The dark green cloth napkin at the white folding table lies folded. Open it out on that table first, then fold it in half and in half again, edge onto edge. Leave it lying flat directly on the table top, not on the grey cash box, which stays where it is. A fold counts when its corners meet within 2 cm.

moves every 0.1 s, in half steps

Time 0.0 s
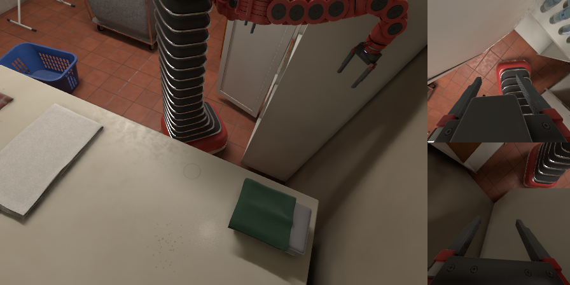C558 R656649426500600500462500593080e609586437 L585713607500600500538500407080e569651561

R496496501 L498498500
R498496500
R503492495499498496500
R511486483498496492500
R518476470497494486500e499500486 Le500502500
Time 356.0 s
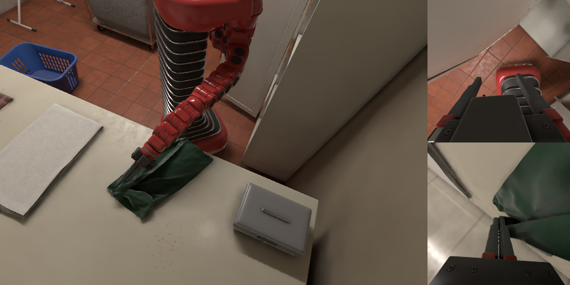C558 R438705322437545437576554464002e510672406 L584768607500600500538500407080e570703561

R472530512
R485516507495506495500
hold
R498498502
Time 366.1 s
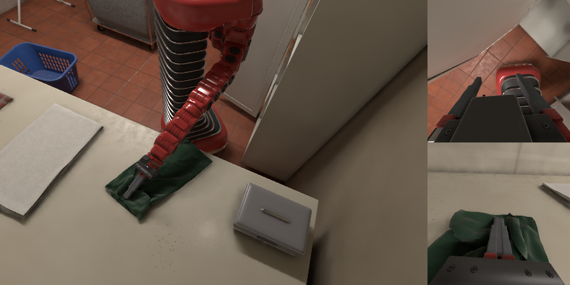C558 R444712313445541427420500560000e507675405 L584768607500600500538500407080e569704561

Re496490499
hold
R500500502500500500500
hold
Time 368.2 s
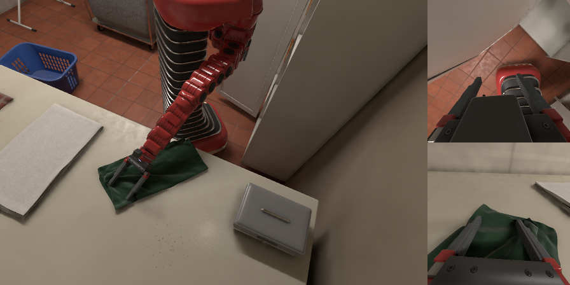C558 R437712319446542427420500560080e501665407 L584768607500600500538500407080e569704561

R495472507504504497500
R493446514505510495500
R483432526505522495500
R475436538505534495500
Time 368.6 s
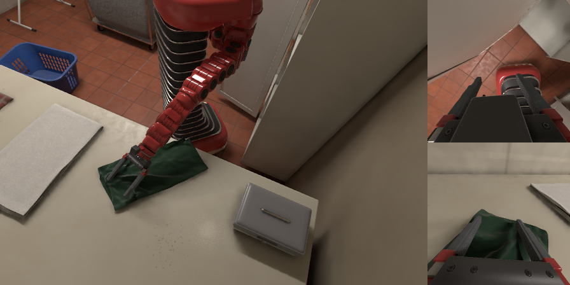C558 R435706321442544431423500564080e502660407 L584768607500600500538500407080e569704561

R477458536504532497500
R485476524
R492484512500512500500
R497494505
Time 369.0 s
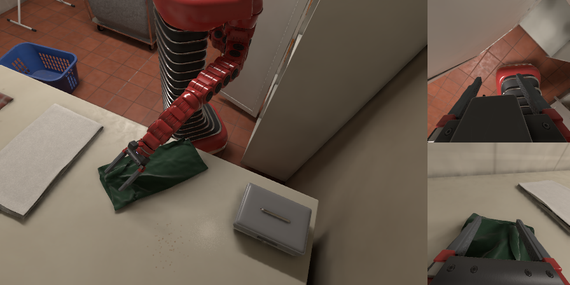C558 R433702325436546439431500573080e506662406 L584768607500600500538500407080e569704561

hold
hold
R500498502500500500460
R500498502500500500460
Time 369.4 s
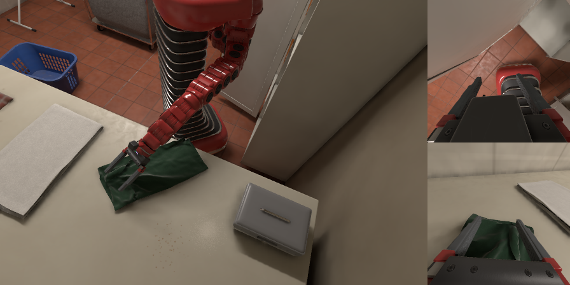C558 R433702325435546439432500573075e507663406 L584768607500600500538500407080e569704561

R500498502500500500460
R498498502500500500460
R498498502500500500460
R498498502500500500460
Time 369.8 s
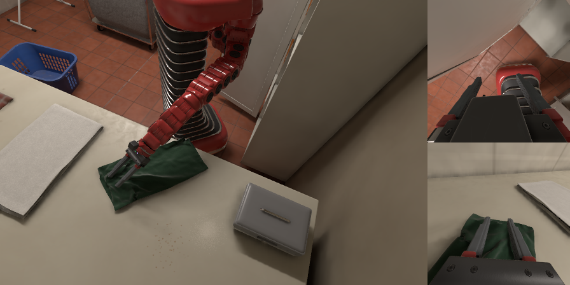C558 R433702325435546439432500573032e507663406 L584768607500600500538500407080e569704561

hold
hold
hold
hold
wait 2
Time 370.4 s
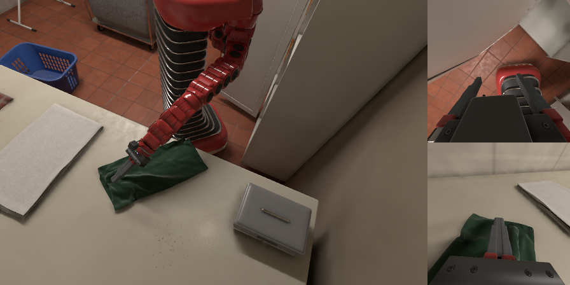C558 R433702325435546439432500573000e507663406 L584768607500600500538500407080e569704561

R487508499500504510500e499542496
R480520494500508518500e493588497
R482540493498510519500e492604500
R489552496e487594505
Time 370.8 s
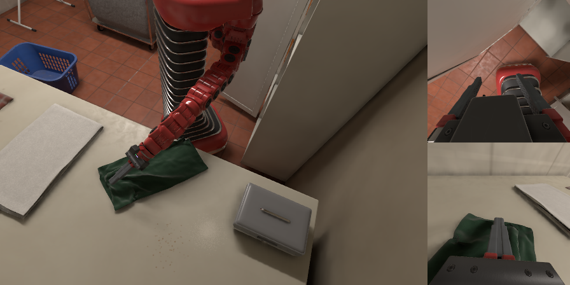C558 R430705324430541442435495576000e506671405 L584768607500600500538500407080e569704561

R498542498e492562510
Re493534506
R500510502
hold
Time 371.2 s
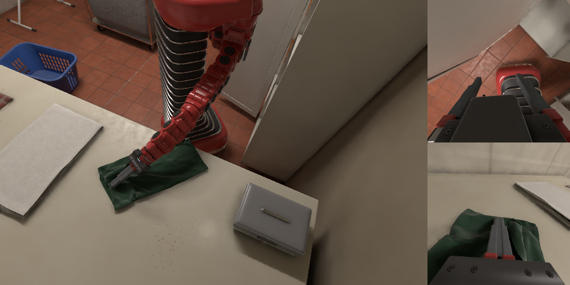C558 R431710324428539442436495576000e505678406 L584768607500600500538500408080e569704561

hold
hold
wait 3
R498502502
R498504502e500496498
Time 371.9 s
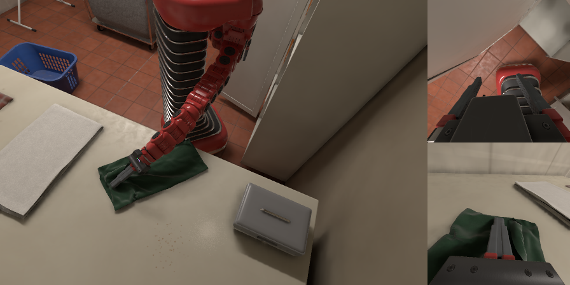C558 R431710324428539442436495576000e505679406 L584768607500600500538500407080e569704561

R498508502e502492500
R498508502e502490498
R500508502e502494498
R500506500e496500499
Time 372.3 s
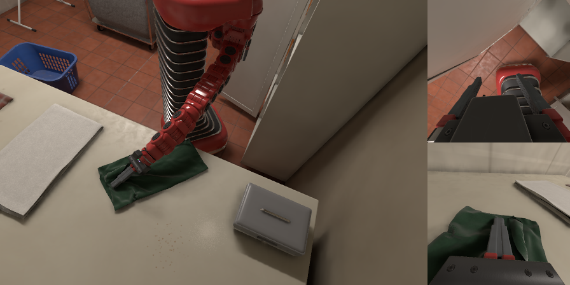C558 R430712324428539442436495576000e505678406 L584768607500600500538500407080e569704561

R500506500e496502501
R498498502
hold
hold
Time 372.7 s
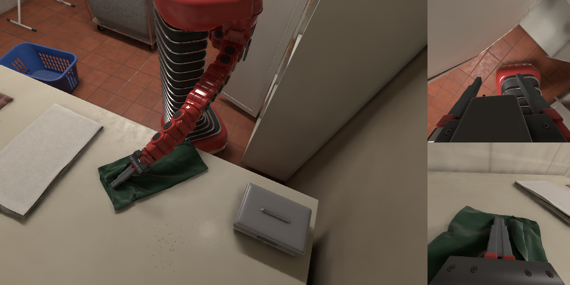C558 R430712324428539442436495576000e505678406 L584768607500600500538500407080e569704561

R500498500
hold
hold
R490498510500500500540
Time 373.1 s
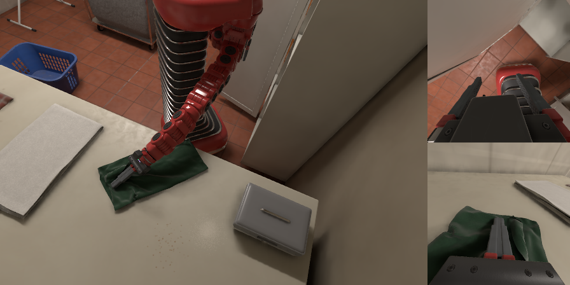C558 R430712324428539442436495576000e505678406 L584768607500600500538500407080e569704561

R482496520500500500540
R475496528500500500540
R475496528500500500540
R476496530500500500540
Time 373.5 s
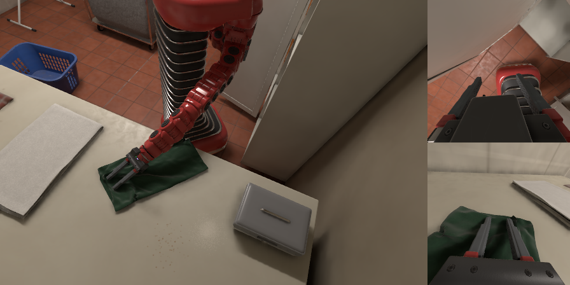C558 R428711326428539442436495576035e505676407 L584768607500600500538500407080e569704561

R479498527500500500538
R483498524
R484498522
R489498515
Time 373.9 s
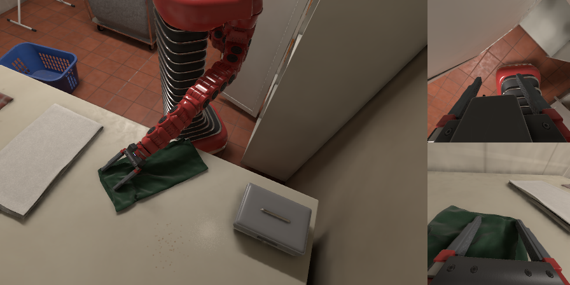C558 R425711331428538442436495576080e504674408 L584768607500600500538500407080e569704561

hold
hold
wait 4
R496498503
hold
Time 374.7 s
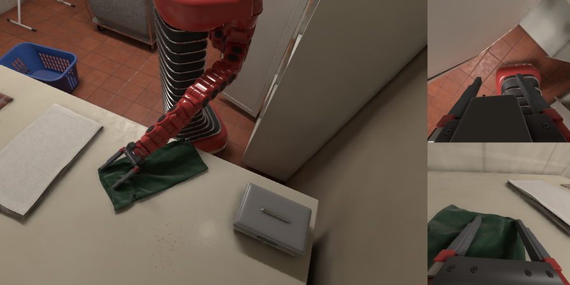C558 R424711332428539442436494576080e504673408 L584768607500600500538500407080e569704561

hold
hold
R499474513498504492500
R499450525497506486500
R501436543500510482500
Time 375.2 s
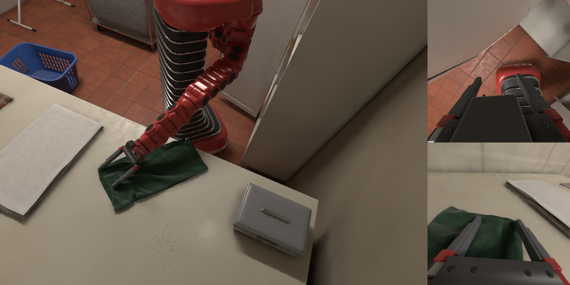C558 R424709333428540443436496577080e504669409 L584768607500600500538500407080e569704561

R503444554504510481500
R504466546
R504480530504504491500
hold
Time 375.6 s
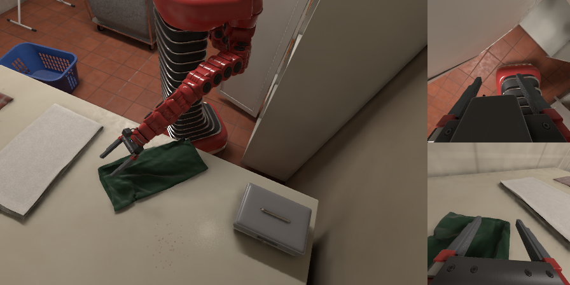C558 R424702340429546446439500580080e505656411 L584768607500600500538500407080e569704561

R499496506
hold
hold
hold
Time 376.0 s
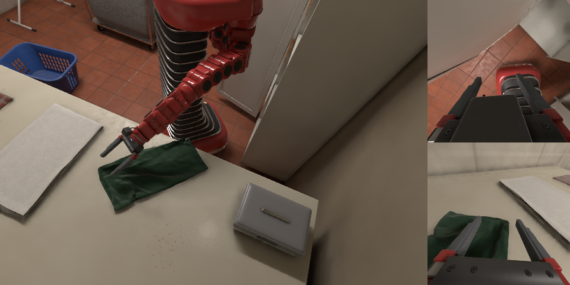C558 R424701340430547447440500580080e504655412 L584768607500600500538500407080e569704561

Re502508498
hold
Re508516498
hold
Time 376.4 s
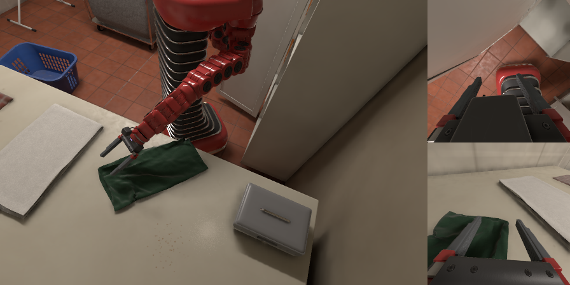C558 R424701340430547447440500580080e505655412 L584768607500600500538500407080e569704561

Re508516498
Re508518498
Re508522498
Re508528498
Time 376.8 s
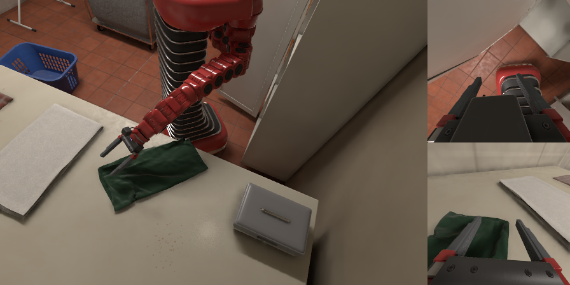C558 R424701340430547447440500580080e506658411 L584768607500600500538500407080e569704561

hold
Re508530498 Le500502500
Re506532499 Le500502500
Re506538501 Le500500500
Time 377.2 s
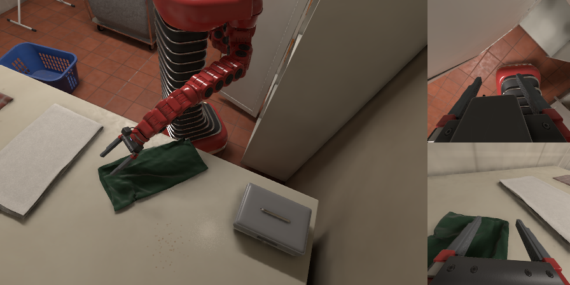C558 R424701340430547447440500580080e507661411 L584768607500600500538500407080e569704561

Re502542502 Le500502500
Re501548504
R498496500e495554505
Re491554506
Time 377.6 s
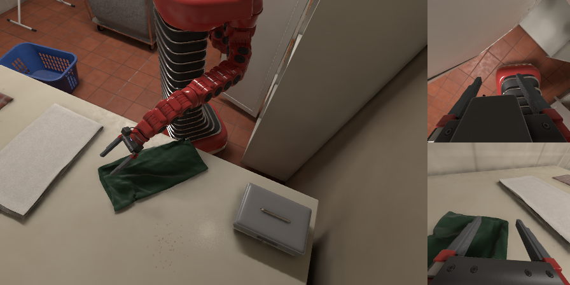C558 R424701340429547447440500580080e507668412 L584768607500600500538500407080e569704561

R500498500e486558509
R502500500e484554510
R502498500500500500486e480550510
R521500504502496498500e487550517
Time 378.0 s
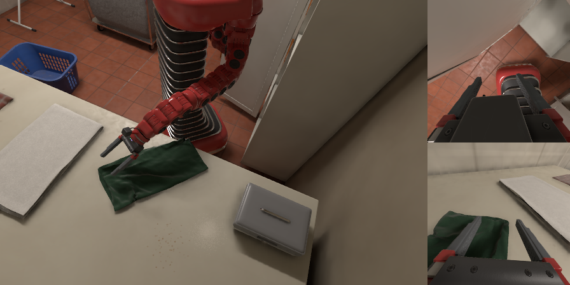C558 R424701340429547447440500580080e505676413 L584768607500600500538500407080e569704561

R544490507501492496500e495548526
R576492513505486493500e507544535
R601486516507482492500
R618488518511480492500
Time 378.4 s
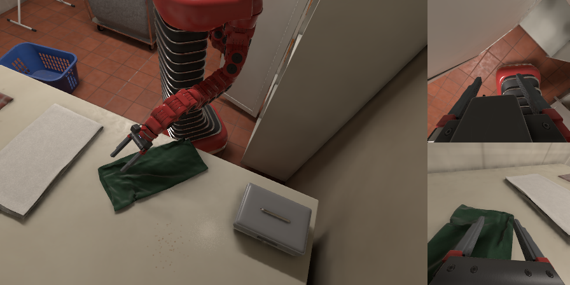C558 R435700342434550444435500576066e505683418 L584768607500600500538500407080e569704561

R630490518510478490500
R635500519510476490500
R633510521510476490500
R627520522509476492500
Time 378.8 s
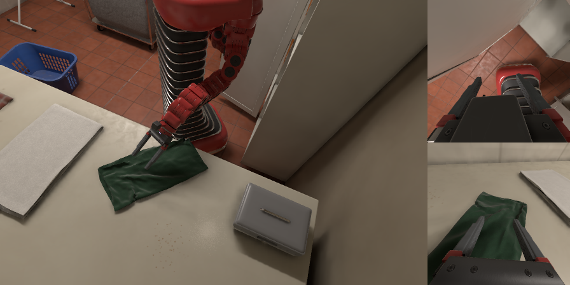C558 R456700345444556439426500568066e507688425 L584768607500600500538500407080e569704561

R619530522509476492500
R592542518507482494500
R558556512
R528548506
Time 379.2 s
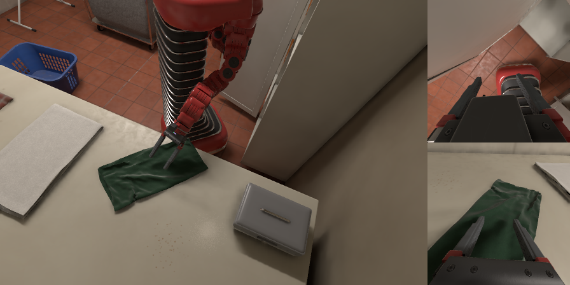C558 R470706347450559436421499561066e508694430 L584768607500600500538500407080e569704561

R511530502
hold
hold
hold
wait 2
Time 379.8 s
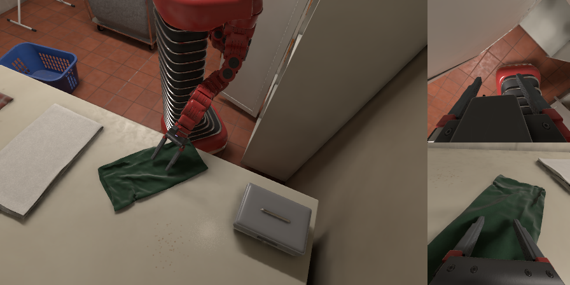C558 R471709347451559436420500561066e509696431 L584768607500600500538500407080e569704561

hold
R498500502
R498504502
R498506502
R498508500
R498508500
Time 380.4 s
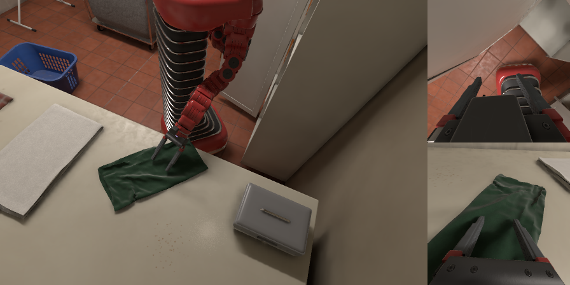C558 R471710347451559436420500561066e509697432 L584768607500600500538500407080e569704561

R498508500
R498508502
R498506502
R498506502
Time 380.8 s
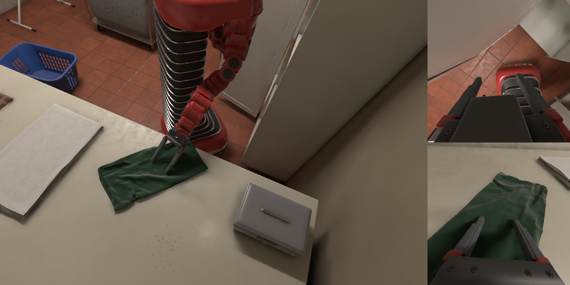C558 R471712347451559436420500560066e509698432 L584768607500600500538500407080e569704561

R498506500
R498508500
R498498500
hold
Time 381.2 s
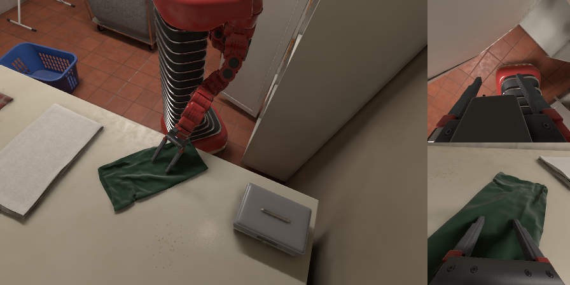C558 R471712347451559436420500560066e509698432 L584768607500600500538500407080e569704561

R498498500
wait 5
R498500502
hold
hold
R498500500
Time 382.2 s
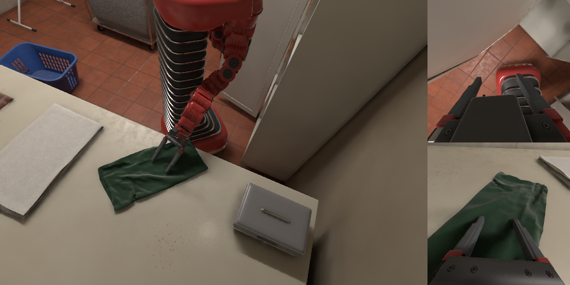C558 R471712347451559436420500560066e509698432 L584768607500600500538500407080e569704561

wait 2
R498500488500514500500
R495500478500528498500
R495500466500540498500
R497500464500546500500
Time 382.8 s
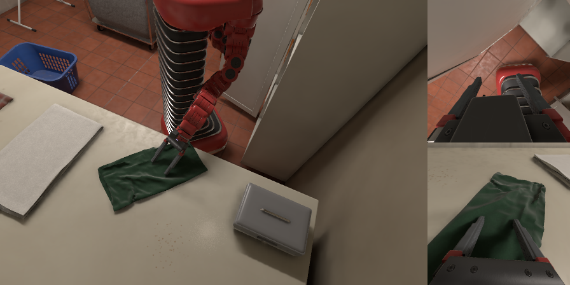C558 R470712345445559441427500568066e514696427 L584768607500600500538500407080e569704561

R497500464500550500500
R501500465500548500500
R505502474500534502500
hold
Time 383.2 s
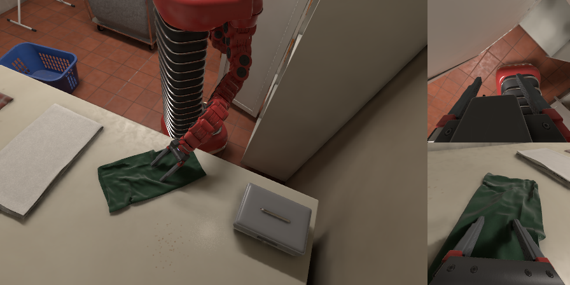C558 R468712339433560456446500584066e529688413 L585768607500600500538500407080e569704561

hold
hold
hold
hold
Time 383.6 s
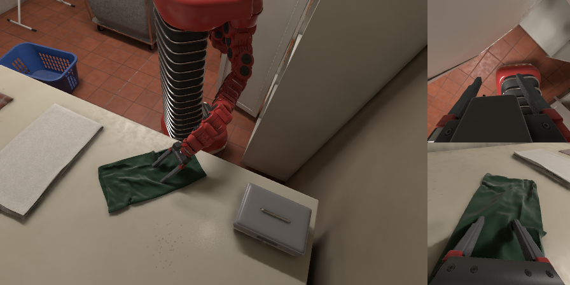C558 R469712338431559458448500586066e532687411 L584768607500600500538500407080e569704561

hold
R507478503500500498490
R518456508500502498490
R546446523500508500490
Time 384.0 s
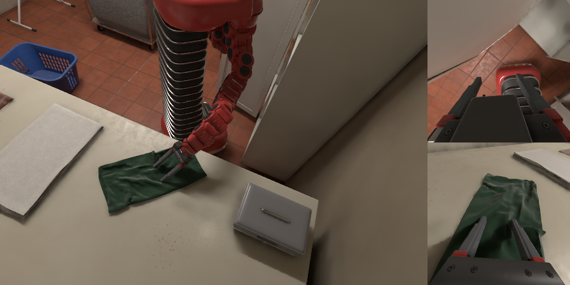C558 R471710339431559458449500586056e533686411 L584768607500600500538500407080e569704561

R574450540498516500494
R599464551498522502500
R612472558498524502500
R617478561501526504500
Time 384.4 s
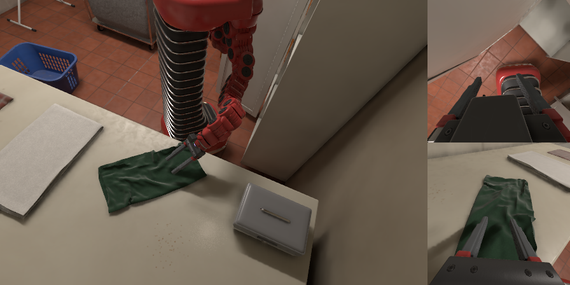C558 R484704345427558464456501590050e541687413 L584768607500600500538500407080e569704561

R619478563500526502500
R616482564500528502500
R611484563500528502500
R599490561500532502500e612492499
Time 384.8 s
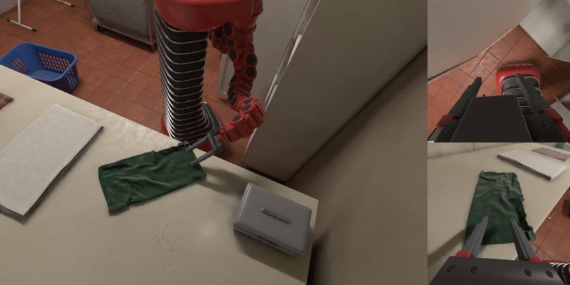C558 R501701354422557473467501594050e556687414 L585768607500600500538500407080e569704561

R583496554500532502500e604490497
R555498540e574490495
Re544492497
R511498512502508500500
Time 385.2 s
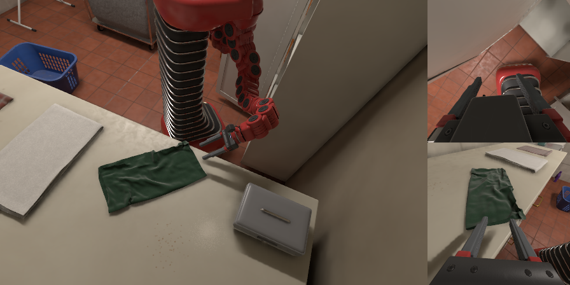C558 R512701360419556483479501598050e568687414 L585768607500600500538500407080e569704561

R501498506
hold
hold
R489500486500486500474
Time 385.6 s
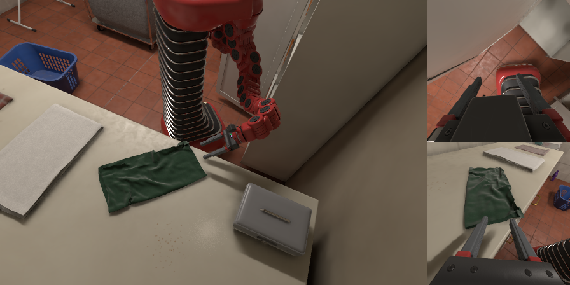C558 R513701361419556485481500598050e569686414 L585768607500600500538500407080e569704561

R480500474500470498500
R471502461500456498500
R469502458500450498500
R470502455500448500500
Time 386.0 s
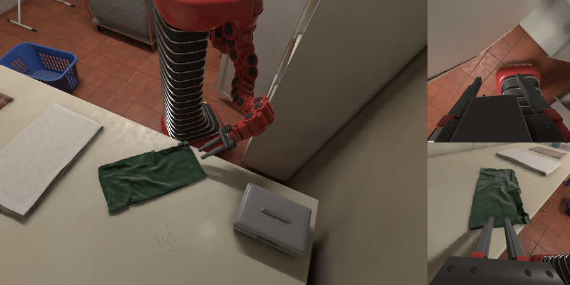C558 R510701356423557471465500594024e560689416 L585768607500600500538500407080e569704561

R472502455500448500500
R473504457502448500500e411528523
R475506460502448500500e413528524
R478506462500448498500e417528523
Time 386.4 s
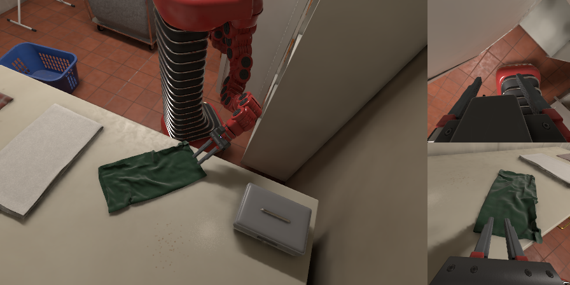C558 R506702350433557452441499581024e546694420 L585768607500600500538500407080e569704561

R480510465500452498500
R482530473498464498500
R483546479
R489544488
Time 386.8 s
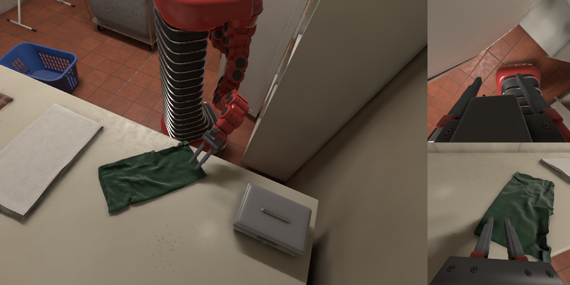C558 R504706345445557439426500567024e537698423 L584768607500600500538500407080e569704561

hold
R496510499
R498502498500498500500
hold
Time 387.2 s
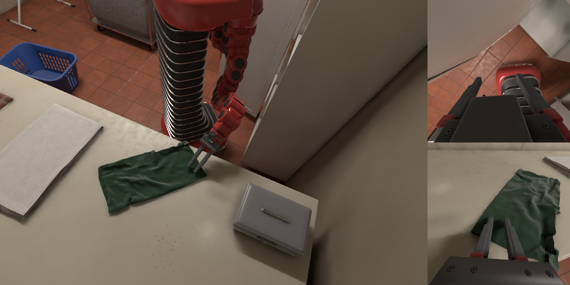C558 R503709344446557438425500566024e535701424 L585768607500600500538500407080e569704561

hold
hold
R498500502
R498504502
R498506502
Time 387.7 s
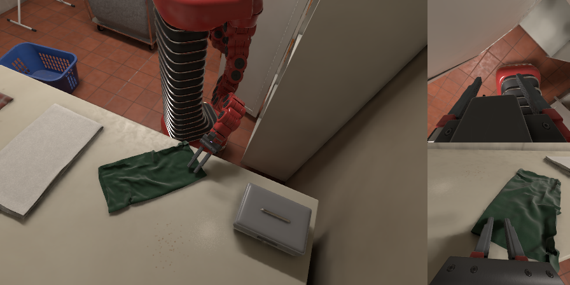C558 R503710344446557438425500566024e535701424 L585768607500600500538500407080e569704561

R498508500
R498508500
R498508500
R498508502
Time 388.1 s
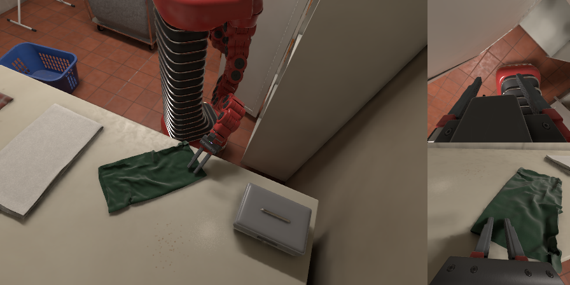C558 R503711344446557438425500566024e535702425 L584768607500600500538500407080e569704561

R498508502
R498508502
R498508502
R498510502
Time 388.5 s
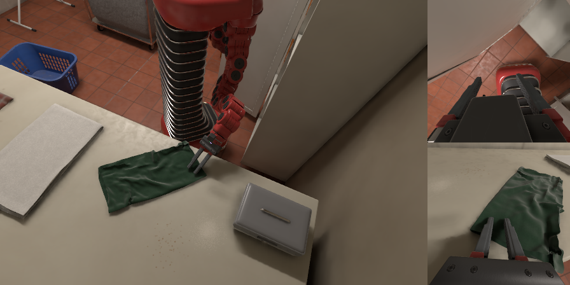C558 R503712344446557438425500566024e535703425 L584768607500600500538500407080e569704561

R498498500
hold
hold
hold
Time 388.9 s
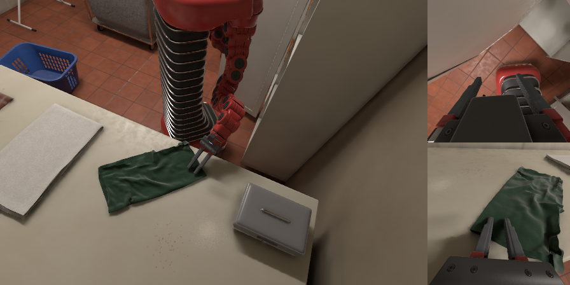C558 R503712344446557438425500566024e535702425 L585768607500600500538500407080e569704561

hold
hold
R498500502
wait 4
R503476495500500498526
R508452490500504498500
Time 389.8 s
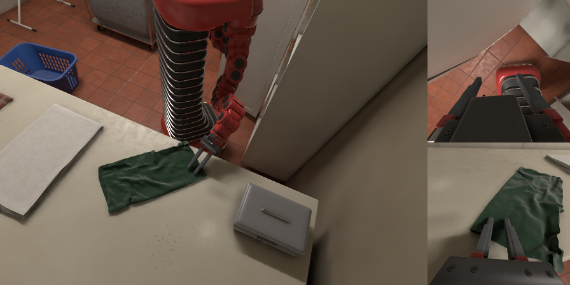C558 R503712344446557438425500566024e535702425 L585768607500600500538500407080e569704561

R513444485500518500500
R513452483498532500500
R519464482498544500500
R523476483498550500500
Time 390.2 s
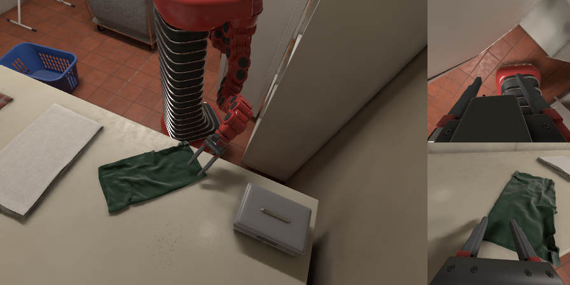C558 R505705341439558445433500574050e544694418 L584768607500600500538500407080e569704561

R525476484498552502500
R528482486498550502500e630422440
R529486490500546502500e619412442
R527486492500544502500e598402443
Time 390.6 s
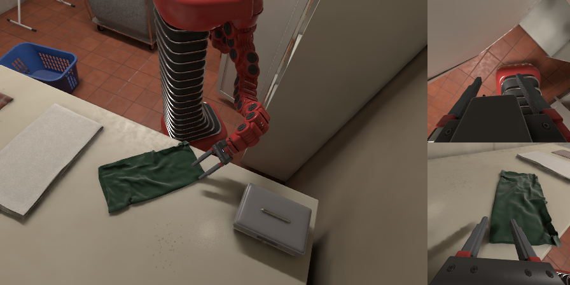C558 R507703338428557462453501588050e562683408 L585768607500600500538500407080e569704561

R530486496500540502500e577396449
R537486511498536502500e566408462
R539484522498532502500e548430474
R532486524e534458489
